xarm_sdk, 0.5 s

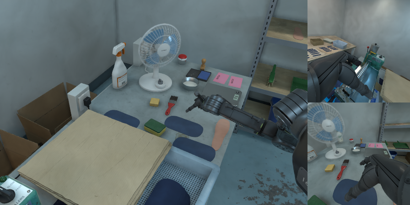R 107 -700 156, 45 -53 -72, -76 -65 0, 61, tips 13 -11 103, 13 89 104, 5 37 62, -9 34 55, -18 32 50. L 539 76 466, 9 -83 -55, -100 -10 -1, 81, tips 13 10 103, 18 -89 104, 3 -89 105, -11 -90 102, -24 -88 86. Camera 640 193 940, -28 -74 -60, -94 33 3
right.set_servo_cartesian([106.8, -699.6, 156.4, 180.0, -43.7, -49.7])
right.set_gripper_position(642)
right.move_thumb(12.7, -10.6, 103.2)
right.move_index(13.1, 88.9, 103.9)
right.move_middle(5.1, 36.9, 62.4)
right.move_ring(-8.5, 34.0, 55.4)
right.move_little(-18.2, 32.4, 50.4)
left.set_servo_cartesian([538.6, 75.5, 465.6, -178.5, -56.4, -85.6])
left.set_gripper_position(850)
left.move_thumb(12.6, 10.3, 103.3)
left.move_index(17.8, -89.0, 104.3)
left.move_middle(3.3, -89.5, 105.3)
left.move_ring(-10.6, -90.1, 102.1)
left.move_little(-23.6, -87.9, 85.7)

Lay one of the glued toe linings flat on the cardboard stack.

right.set_servo_cartesian([110.6, -709.9, 114.4, 180.2, -42.1, -54.4])
right.set_gripper_position(407)
right.move_thumb(12.8, 6.3, 104.2)
right.move_index(13.1, 70.6, 105.0)
right.move_middle(5.3, 36.5, 63.0)
right.move_ring(-8.6, 33.7, 55.6)
right.move_little(-18.0, 32.4, 50.4)
left.set_servo_cartesian([538.6, 75.5, 465.6, -178.4, -56.5, -85.7])
